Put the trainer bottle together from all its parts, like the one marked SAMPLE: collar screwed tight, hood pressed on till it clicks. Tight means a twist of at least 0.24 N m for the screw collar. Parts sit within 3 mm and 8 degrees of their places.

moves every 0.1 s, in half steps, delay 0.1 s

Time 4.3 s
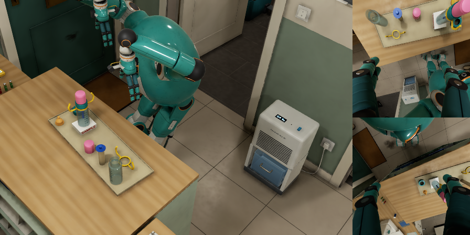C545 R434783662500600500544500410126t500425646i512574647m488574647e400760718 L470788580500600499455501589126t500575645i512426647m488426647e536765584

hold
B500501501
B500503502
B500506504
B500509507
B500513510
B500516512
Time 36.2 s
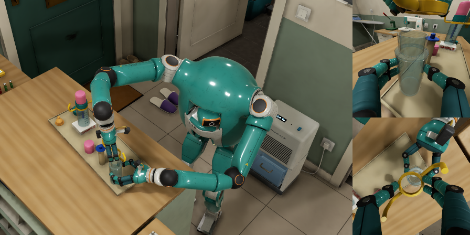C545 R458831525512599502515500401048t500465645i512530646m488532646e446793596 L461856525408526531532500595048t500533645i512468646m488467646e585859523

R501514486
hold
R500502500
hold
hold
R502506504
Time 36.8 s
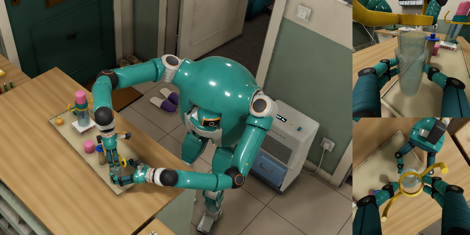C545 R459833523512599501515499401048t500465645i512530646m488532646e447794594 L461856525408526531532500595048t500533645i512468646m488467646e585859523

R504516508
R502524507
R502528501
R501528498
R500528500
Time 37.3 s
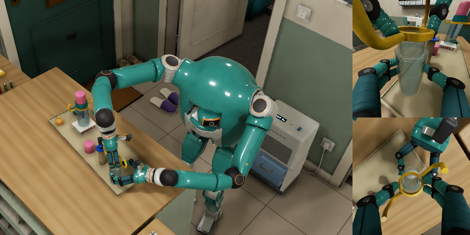C545 R459838524512599501515499401048t500465645i512530646m488532646e445797596 L461856525408526531532500595048t500533645i512468646m488467646e585859523

R500522500
R500514500t500507499i500495499m500495499
R500506500t500502500i500498500m500498500
Rt500499500i500501500m500501500
Rt500498500i500502500m500502500
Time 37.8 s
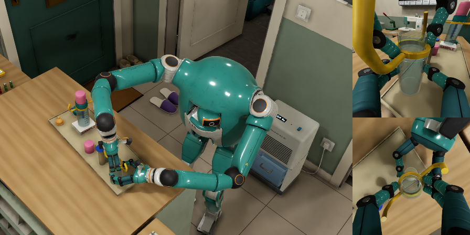C545 R459842524512599501515499401049t500465645i512531646m488532646e445799596 L461856525408526531532500595048t500533645i512468646m488467646e585859523

Rt500497500i500504500m500504500
Rt500496500i500505500m500504500
Rt500495500i500508500m500507500
hold
hold
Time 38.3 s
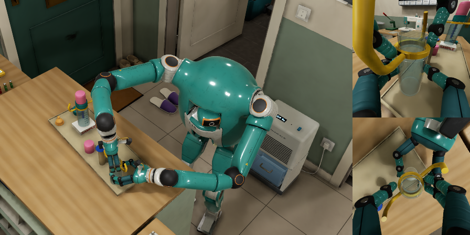C545 R459842525512599501515499401059t500460645i512536646m488537646e445799596 L461856525408526531532500595048t500533645i512468646m488467646e585859523

hold
hold
Ri500501500
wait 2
R500488500
R500472500
R500456500
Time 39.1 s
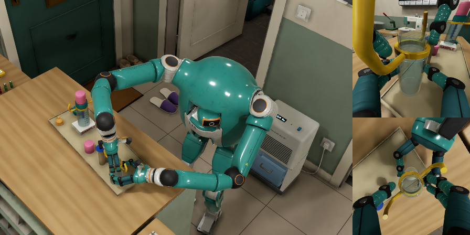C545 R459839525512599501515499401065t500458645i512541646m488540646e445797596 L461856525408526531532500595048t500533645i512468646m488467646e585859523

R498448499500502500500t500501500i500499500m500499500
R496448502500504500500t500505500i500497500m500497500
R494452508502506501500t500503500
R478454524502514504500t500505500i500495500m500495500e497456523
R466454539502522507500t500508500i500491500m500491500e488454540
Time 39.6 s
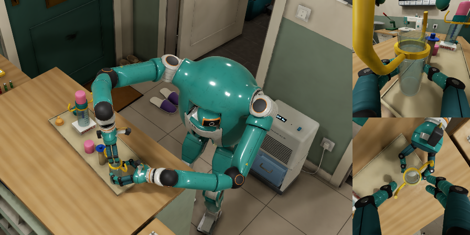C545 R458827526511599501511500401060t500461645i512538646m488538646e447793596 L461856525408526531532500595048t500533645i512468646m488467646e585859523

R451464553502528507500t500512500i500488500m500488500e480468550
R446482559502528507500t500512500i500488500m500489500
R445508561502528507500t500511500i500488500m500489500
R449530559501528506500t500506498i500495499m500496499
R463554545501528506500t500502500i500498500m500498500
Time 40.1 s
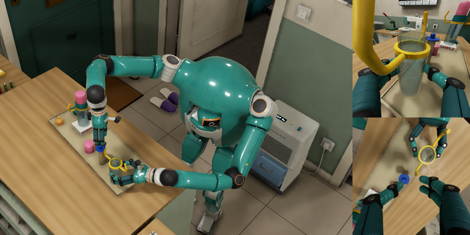C545 R444824542504600500483501401028t500477645i512522646m488523646e439787613 L461856525408526531532500595048t500533645i512468646m488467646e585860523

R479566532502526507500t500504499i500497499m500498499
R493558515501520506500t500512497i500490498m500491498
R500538503500512503500t500500501i500500501m500500501
R503520500t500506498i500495499m500495499
Rt500494502i500503501m500502501
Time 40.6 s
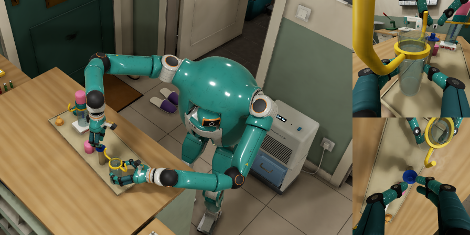C545 R441836547500600500468500405018t500483644i512518646m488519645e436791619 L461856525408526531532500595048t500533645i512468646m488467646e585860523

Rm500501501
hold
Rm500501501
hold
R502506501t500501500i500499500m500499500
R503518505t500505499i500497500m500496499
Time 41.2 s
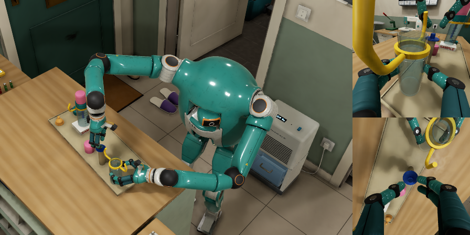C545 R442836547500600500468500405024t500479645i512519646m488520647e436791620 L461856525408526531532500595048t500533645i512468646m488467646e585860523

R502528507t500504500i500496500m500495500
R501528506t500499500i500501500m500499500
R499522502t500502500i500498500m500498500
R498512499t500502500i500498500m500497500
Rt500504500i500496500m500495500
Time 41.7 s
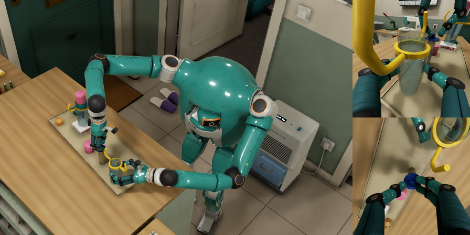C545 R442842548500600500468500405018t500482645i512517646m488517646e435793621 L461856525408526531532500595048t500533645i512468646m488467646e585860523

R500502500t500503500i500496500
Rt500504500i500496500m500495500
R500500500i500496500m500495500
Rt500504500i500496500m500495500
Rt500504501i500496501m500495500
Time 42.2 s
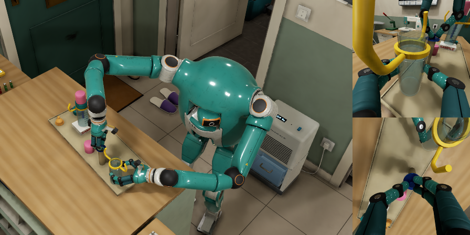C545 R442842548500600500468500405006t500487645i512511646m488510647e435794621 L461856525408526531532500595048t500533645i512468646m488467646e585860523

Rt500499500i500496500m500500499
R501500498t500501499i500499499m500498499
R501500498t500505497i500497498m500495498
Rt500505498i500499499m500496499
hold
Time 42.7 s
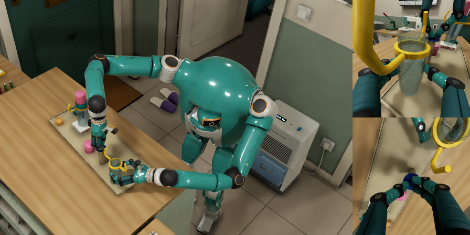C545 R442842548500600500468500405004t500488645i512510646m488509647e435794621 L461856525408526531532500595048t500533645i512468646m488467646e585860523

hold
R500486500
R500472500i500498499
R500452500e506478499
R500438500e508472496
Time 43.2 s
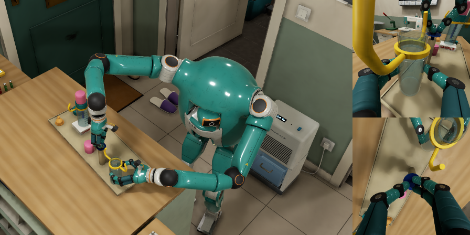C545 R442838548500600500468500405004t500488645i512510646m488509647e436793621 L461856525408526531532500595048t500533645i512468646m488467646e585860523

R500424500e510468490
R500422500
R500424500
R503428497e517466485
R520434491e523452488
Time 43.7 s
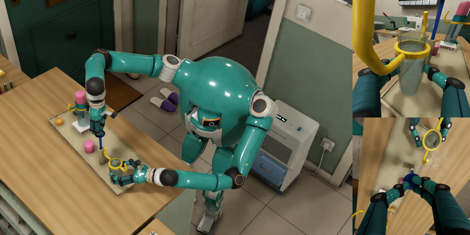C545 R442818548500600500468500405004t500488645i512510646m488509647e438785618 L461856525408526531532500595048t500533645i512468646m488467646e585860523

R544436481e531442481
R562446462e539446462
R567460443e544460443
R555486426e545480429
R539508421
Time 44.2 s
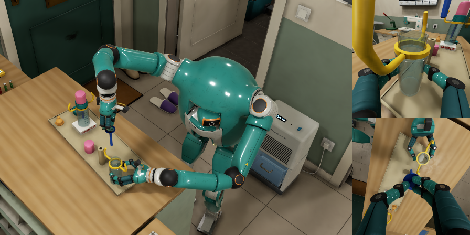C545 R456804538500600500468500405004t500488645i512510646m488509647e447772609 L461856525408526531532500595048t500533645i512468646m488467646e585860523

R520518434499500502500
R507516454
R501508477
hold
hold
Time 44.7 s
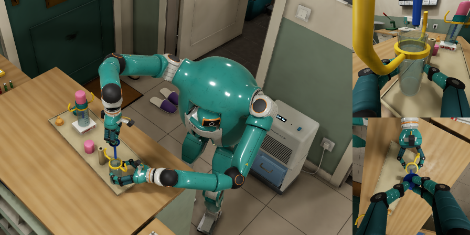C545 R460807525500600500468500405004t500488645i512510646m488509647e455772595 L461856525408526531532500595048t500533645i512468646m488467646e585860523

hold
R500516500
R500532500
R499552502
R499566502
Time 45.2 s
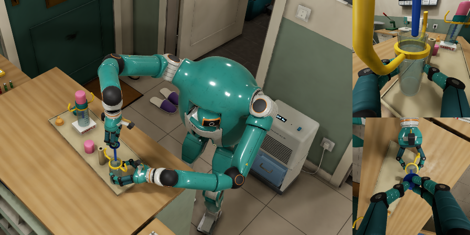C545 R460813525499600500468500405004t500488645i512510646m488509647e453775597 L461856525408526531532500595048t500533645i512468646m488467646e585860523

R498574499e480526509
R498572499e484524507
R500558500e486524504
R500540500e492516501
R500520500
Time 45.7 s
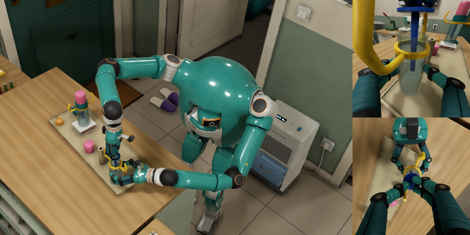C545 R459829525499600500468500405004t500488645i512510646m488509647e449781598 L461856525408526531532500595048t500533645i512468646m488467646e585859523

R500506500
hold
hold
R498508499
R498514499
R498516499
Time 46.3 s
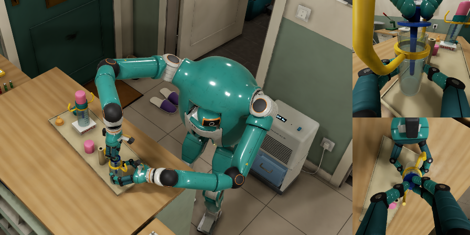C545 R459832525499600500468500405004t500488645i512510646m488509647e448782598 L461856525408526531532500595048t500533645i512468646m488467646e585859523

R498512499t500502499m500497499
Rt500501500i500499500m500499500
R499502502t500499500i500501500m500501500
Rt500498500i500502500m500502500
Rt500497500i500504500m500504500
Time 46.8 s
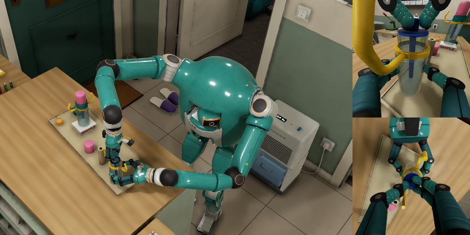C545 R459834525499600500468500405006t500487645i512510646m488510647e448783598 L461856525408526531532500595048t500533645i512468646m488467646e585859523

Rt500496500i500504500m500504500
Rt500497500m500504500
Ri500502500m500504500
Ri500502500
hold
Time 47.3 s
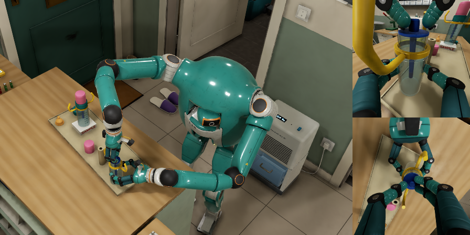C545 R459834525499600500468500405015t500483645i512515646m488516647e448783599 L461856525408526531532500595048t500533645i512468646m488467646e585859523

hold
R500486500
R496468502t500498500i500502500m500502499
R481452513500494500500
R462444528500488500500t500496500i500504500m500504500
R441454544500484500500
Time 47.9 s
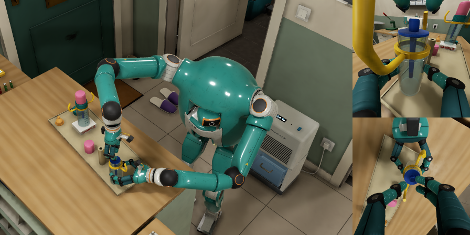C545 R458828526499600500470500405018t500482645i512517646m488517646e448781599 L461856525408526531532500595048t500533645i512468646m488467646e585859523

R423470556501482498500t500495500i500505500m500504500e476492558
R415486563501480498500m500504500e474494564
R414494561500480500500t500496500i500504500m500504500e475502559
R413502563500482500500t500496500i500504500m500504500
R413506563500482500500t500496500i500504500m500504500
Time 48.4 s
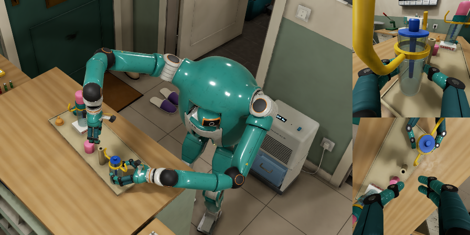C545 R438820541500600500486500401029t500476645i512522646m488523647e442779614 L461856525408526531532500595048t500533645i512468646m488467646e585860523

R413510563499482502500t500496500i500504500m500504500
R414516561500482503500t500496500i500504500m500504500
R414520561502480501500t500496500i500504500m500504500
R417522561500480500500e490508538
R418528562500482500500e493506541
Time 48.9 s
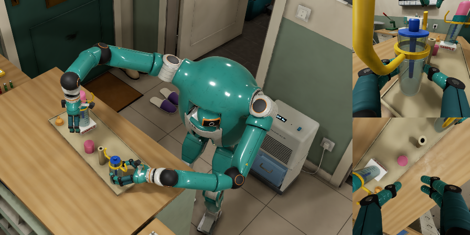C545 R413824560500600500505500400042t500470645i512529647m488529647e436784630 L461856525408526531532500595048t500533645i512468646m488467646e585860523

R420530564500482500500
R421536565500482500500
R426540566499482502500
R432544568500480503500
R437548570500480503500
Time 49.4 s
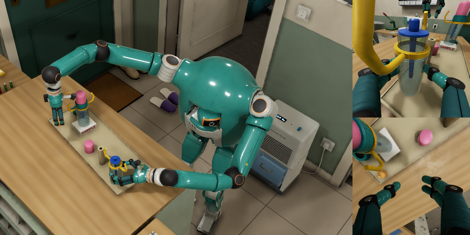C545 R394832577501600500520499402044t500469645i512530647m488530647e435787638 L461856525408526531532500595048t500533645i512468646m488467646e585860523

R449556572500482500500
R461564574500484500500
R477568572500488500500
R496566569
R507552552
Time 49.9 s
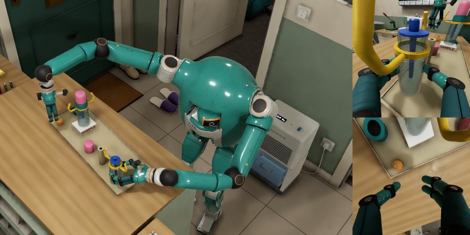C545 R382848597500600500536500407044t500469645i512530647m488530647e434792649 L461856525408526531532500595048t500533645i512468646m488467646e585860523

R511536534
R509520518
hold
hold
hold
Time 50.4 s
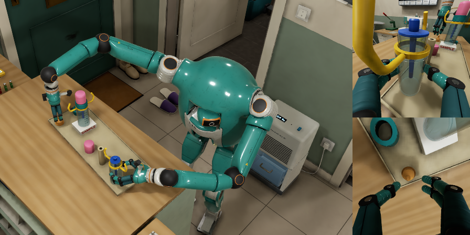C545 R384856605500600500536500407044t500469645i512530647m488530647e436792658 L461856525408526531532500595048t500533645i512468646m488467646e585860523

R501508506
R503520513t500503500i500497500m500497500
R503538513
R502548510m500497500
R502542504t500502500i500498500m500498500
R499528502t500504499i500497499m500496499
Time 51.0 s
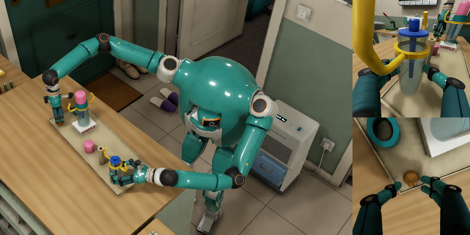C545 R384863607500600500536500407039t500471645i512527647m488527647e436793660 L461856525408526531532500595048t500533645i512468646m488467646e585860523

R498514499t500507500i500493500m500495500
R500506500t500509500i500496500m500495500
Rt500503501i500496501m500496501
Rt500501500i500496500m500495500
Rt500501500i500499500m500499500
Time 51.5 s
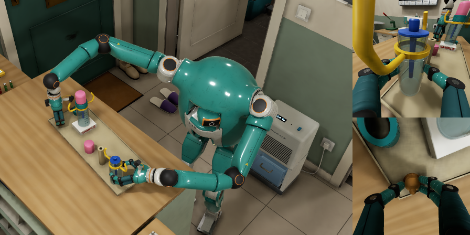C545 R384867608500600500536500407027t500478646i512522647m488522647e436793659 L461856525408526531532500595048t500533645i512468646m488467646e585860523

Rt500506498i500497499m500497499
Rt500507498
R498490499t500507498i500496499m500496499
R498474499
R497450495500502500500
R494432488500504500500
